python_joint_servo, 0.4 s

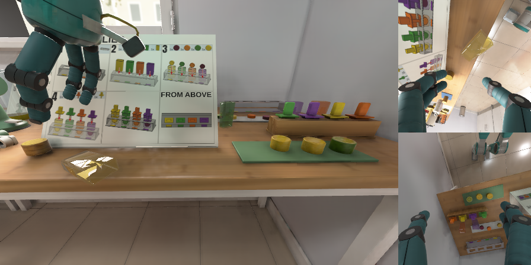R joints 152 -11 86 104 60 115 19, 427 -273 333, 0 0 -100, 0 100 0, 126, tips 0 -75 146, 12 74 147, -12 74 147. L joints 119 73 -78 138 -77 111 -64, 345 255 123, -4 46 -89, -91 -38 -15, 65, tips 0 42 146, 12 -41 147, -12 -41 147. Torso joints 354. Base. Head 10 22. Camera 182 17 153, 91 17 -37, 18 -98 0
right.servo_j([2.657, -0.191, 1.505, 1.817, 1.055, 2.010, 0.339])
right.gripper.move(0.126)
right.move_thumb(0.000, -0.075, 0.146)
right.move_index(0.012, 0.074, 0.147)
right.move_middle(-0.012, 0.074, 0.147)
left.servo_j([2.073, 1.276, -1.355, 2.411, -1.345, 1.932, -1.114])
left.gripper.move(0.065)
left.move_thumb(0.000, 0.042, 0.146)
left.move_index(0.012, -0.041, 0.147)
left.move_middle(-0.012, -0.041, 0.147)
torso.move(0.354)
base.move(0.000, 0.000, 0.000)
head.move(0.180, 0.381)

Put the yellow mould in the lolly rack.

right.servo_j([2.654, -0.191, 1.507, 1.819, 1.057, 2.008, 0.339])
left.servo_j([2.289, 0.971, -1.711, 2.441, -1.423, 1.843, -1.281])
left.gripper.move(0.066)
torso.move(0.356)
